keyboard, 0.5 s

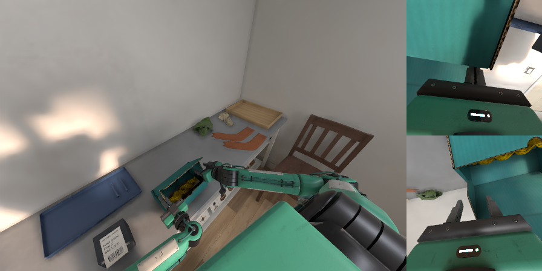R -14 607 487, -61 50 62, -72 -2 -69, 56. L -193 635 336, -73 -5 68, -68 2 -73, 2. Base. Camera 765, 0 62 78, 100 0 0

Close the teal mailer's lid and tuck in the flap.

R> d53 r52 w6 i2 q10 l17 L> x2
